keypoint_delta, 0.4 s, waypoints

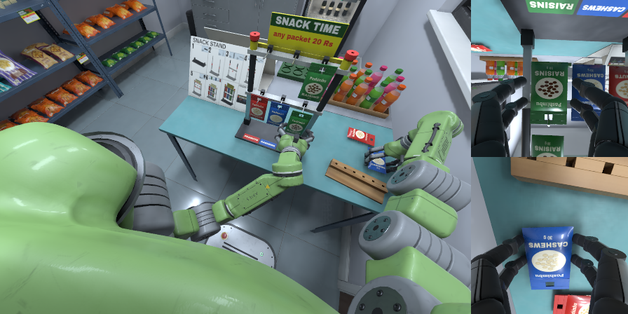R 642 627 339, 0 100 0, -92 0 40, 70, tips 19 -45 146, 18 41 147, -18 42 147, -18 -44 147. L 234 486 405, 36 34 87, -92 0 38, 68, tips 18 41 147, 18 -43 147, -18 -43 147, -18 43 147. Base. Camera 644, 0 86 51, 100 0 0

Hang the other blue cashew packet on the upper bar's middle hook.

R500500500487500506513501494t500505500i500492499m500492499r500509499 L496477504537501486475501507t500483500i500518500m500519500r500481500 B500500500
